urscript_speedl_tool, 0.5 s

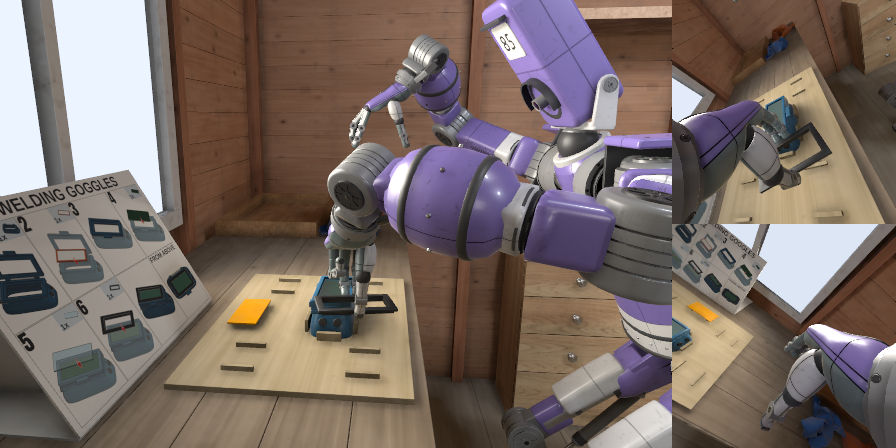R 103 61 1102, 0 100 0, -100 0 7, 96, tips 15 -12 123, 21 106 124, 4 106 125, -13 107 122. L 28 269 664, -2 100 0, 16 1 -99, 54, tips 15 -9 124, 24 -78 125, 7 -78 125, -10 -41 58. Camera 365, 0 23 97, 100 0 0

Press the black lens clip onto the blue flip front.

speedl(in_tool([0.000, 0.000, 0.000, 0.00, 0.00, 0.00]), a=5) # right
rq_move(0) # right
set_thumb([0.000, 0.000, 0.000]) # right
set_index([0.000, 0.000, 0.000]) # right
set_middle([0.000, 0.000, 0.000]) # right
set_ring([0.000, 0.000, 0.000]) # right
speedl(in_tool([-0.010, -0.058, -0.009, 0.00, -0.05, -0.70]), a=5) # left
rq_move(152) # left
set_thumb([0.000, 0.000, 0.000]) # left
set_index([0.000, 0.000, 0.000]) # left
set_middle([0.000, 0.000, 0.000]) # left
set_ring([0.000, -0.001, -0.002]) # left
